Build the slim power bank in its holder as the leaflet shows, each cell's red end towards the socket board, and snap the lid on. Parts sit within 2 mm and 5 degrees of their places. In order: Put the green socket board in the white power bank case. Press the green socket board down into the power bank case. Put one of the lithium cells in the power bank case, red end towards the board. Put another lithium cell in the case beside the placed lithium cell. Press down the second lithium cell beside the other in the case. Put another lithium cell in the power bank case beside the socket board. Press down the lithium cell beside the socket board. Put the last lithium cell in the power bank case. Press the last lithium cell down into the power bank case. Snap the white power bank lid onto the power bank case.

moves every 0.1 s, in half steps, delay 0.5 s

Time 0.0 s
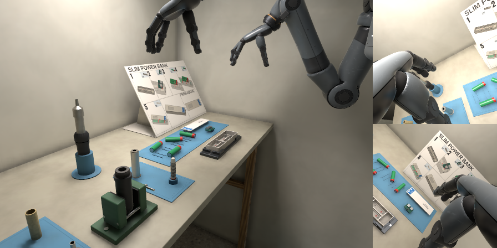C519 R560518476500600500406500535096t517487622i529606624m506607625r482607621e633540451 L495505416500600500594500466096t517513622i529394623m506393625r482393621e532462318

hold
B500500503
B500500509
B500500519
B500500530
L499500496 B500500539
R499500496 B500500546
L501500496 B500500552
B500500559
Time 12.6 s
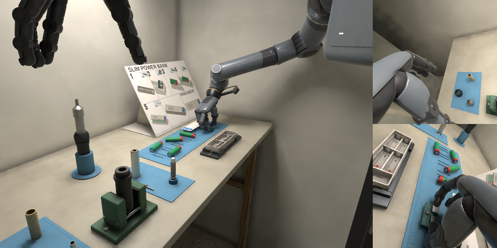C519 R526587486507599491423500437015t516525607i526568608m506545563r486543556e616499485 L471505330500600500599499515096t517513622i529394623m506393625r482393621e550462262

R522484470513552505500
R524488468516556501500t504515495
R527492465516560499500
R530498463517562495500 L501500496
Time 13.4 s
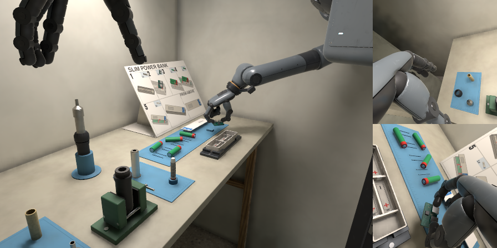C519 R535577477501600508400500506015t516525608i526568608m506545563r486543556e646509455 L471505331500600500599500515096t517513622i529394623m506393625r482393621e550462262

R515510485507534493500e487512506
R510508492505520495500e490508508 L500500502
R505504495503510496500e495504507
hold
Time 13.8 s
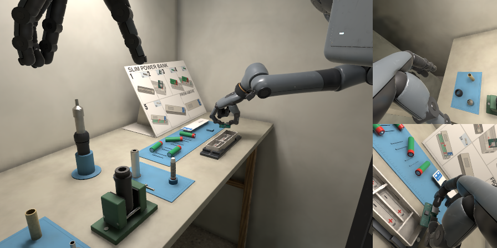C519 R542576469511598517414501550014t517525608i526567608m506545563r486543556e646519436 L471505330500600500599500515096t517513622i529394623m506393625r482393621e550462262

hold
R504504503496498497500
R503508505494498497500
R503510505
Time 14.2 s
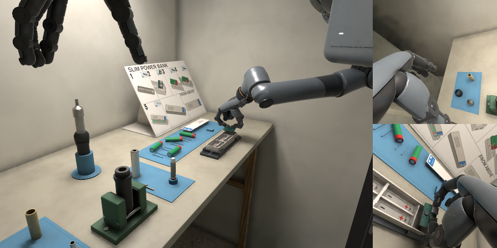C519 R545578466519596519427501568014t517525608i526567608m506545563r486543556e644520437 L471505330500600500599500515096t517513622i529394623m506393625r482393621e550462262

R502510500498500500500
R498506500t503516493i499487494
R496504501
R498504502503500505500e505494505
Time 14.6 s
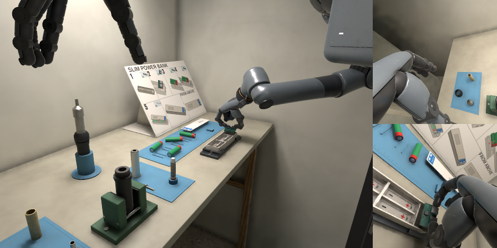C519 R546578466520596517427503568014t517525608i526567608m506545563r486543556e644520437 L471505330500600500599500515096t517513622i529394623m506393625r482393621e550462262

R502506500506500511500e513486507
R504508499506500513500e517482505
R504508499504500513500e517482505
R502508498498500512500e514484503
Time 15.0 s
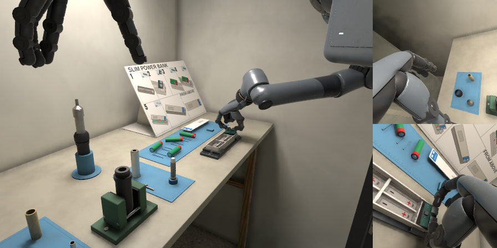C519 R546580467521597516427504568014t517525608i526567608m506545563r486543556e643521438 L471505330500600500599500515096t517513622i529394623m506393625r482393621e550462262

R502508498490500508500
R500508500
hold
hold
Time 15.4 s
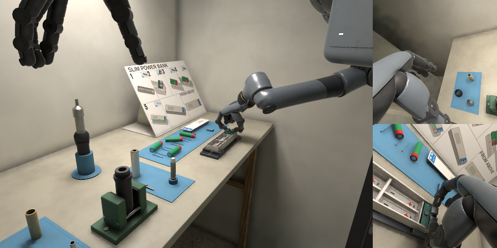C519 R546582467513597519427496568014t516525608i526567608m506545563r486543556e646517439 L471505330500600500599500515096t517513622i529394623m506393625r482393621e550462262

R500500500 B500500500
hold
L500500500
hold
